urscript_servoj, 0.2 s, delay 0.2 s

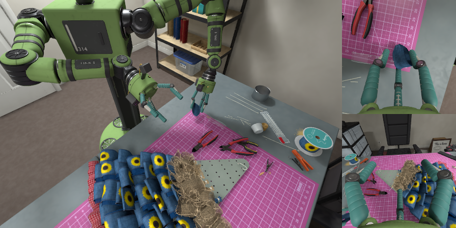R joints 88 -13 -98 93 9 -63 -119, 466 310 291, 71 66 -24, 68 -55 49, 102. L joints 37 120 -99 118 -13 17 -83, 227 464 58, 44 -27 -86, -15 -96 22, 51. Torso joints 680. Camera 802 303 661, -66 3 -75, 3 100 1
servoj([1.5294, -0.2350, -1.7059, 1.6230, 0.1651, -1.0936, -2.0816]) # right
rq_move(0) # right
servoj([0.6540, 2.0968, -1.7215, 2.0645, -0.2212, 0.2998, -1.4466]) # left
rq_move(128) # left
set_torso([0.680])

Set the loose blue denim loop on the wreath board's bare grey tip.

servoj([1.5292, -0.2363, -1.7062, 1.6184, 0.1665, -1.0896, -2.0826]) # right
servoj([0.6831, 2.1966, -1.7883, 2.2319, -0.2409, 0.2028, -1.4899]) # left
rq_move(131) # left
